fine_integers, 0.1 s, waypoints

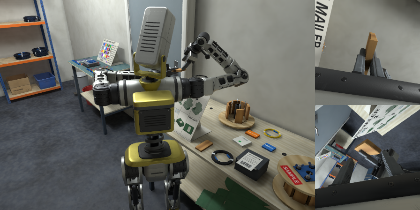R 352 -238 1226, 53 35 -77, -85 22 -48, 64. L 406 -205 1170, 50 -87 0, 21 12 97, 11. Base. Camera -932 86 1620, 88 -11 -46, -13 -99 -2
35195,-23803,122564,-16264,18465,-1170,6404,40643,-20477,116990,14633,5882,2216,1137,0,0,0

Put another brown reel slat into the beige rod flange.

35419,-23632,123164,-17546,17556,-1764,6560,40598,-20458,116928,14192,6757,1234,45,-2,1,-10
